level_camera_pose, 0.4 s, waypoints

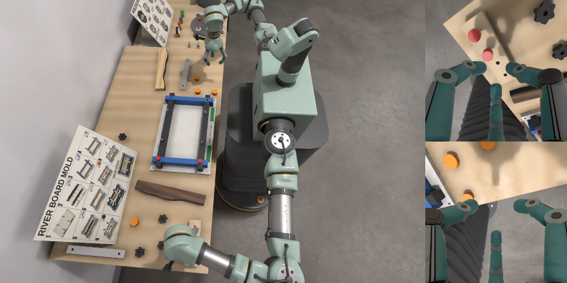R -4 836 879, 0 100 0, 76 0 65, 56, tips 0 -36 146, 31 18 147, -31 18 146. L -100 874 7, 0 100 1, -100 0 7, 32, tips 0 24 146, 21 -12 147, -21 -12 147. Base. Camera 1002, -1 90 43, 100 1 0
R499709470500600500576500565056t500500500i500500500m500500500 L475719252500600501400500507032t500500500i500500500m500500500 B500500500

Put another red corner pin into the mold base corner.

L477732247500600500400500507032
